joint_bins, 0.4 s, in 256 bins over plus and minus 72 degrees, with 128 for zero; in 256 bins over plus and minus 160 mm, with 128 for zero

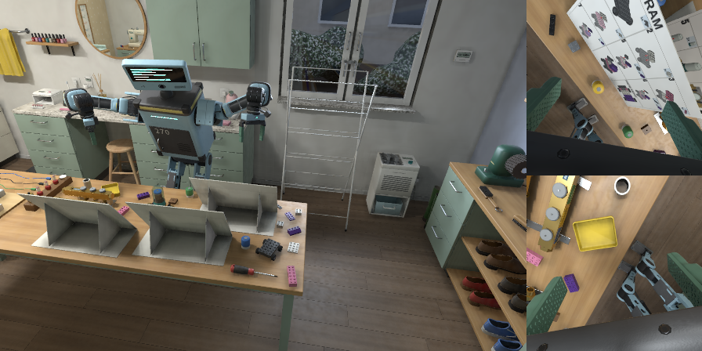R joints 136 60 -91 117 -71 102 -76, 407 -288 323, 0 0 -100, -71 -70 0, 110. L joints 45 118 -8 92 118 -91 50, 361 583 420, 23 -1 -97, 76 -62 18, 110. Torso joints 445. Base. Camera 1709 948 1057, -84 -19 -52, -24 97 3

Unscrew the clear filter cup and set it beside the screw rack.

128 128 128 128 128 128 128 255 149 116 115 128 126 123 135 255 128 128 128 128
